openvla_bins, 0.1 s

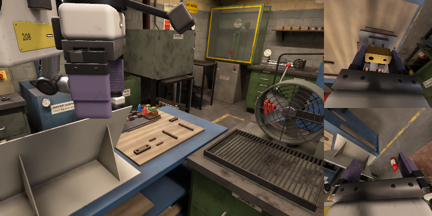R -79 -20 267, -3 93 37, 5 37 -93, 94. L -237 33 1026, -3 93 36, -70 -28 66, 56. Base. Camera 510, 3 -93 -37

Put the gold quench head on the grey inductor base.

128 128 128 128 128 128 255 128 129 128 128 128 128 125 128 128 128
